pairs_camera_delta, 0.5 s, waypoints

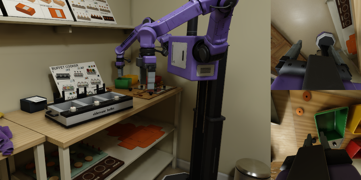R -128 -130 1939, 1 96 29, 30 -28 91, 30. L 49 -27 963, -1 97 24, -26 -23 94, 94. Base. Camera 472, 1 -97 -24

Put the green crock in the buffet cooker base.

R: position x=+4 y=+49 z=+24 rotation rx=+0.6 ry=-1.1 rz=-0.1 | L: position x=+0 y=+0 z=+0 | base forward=+0 left=+0 turn_left=+0.0
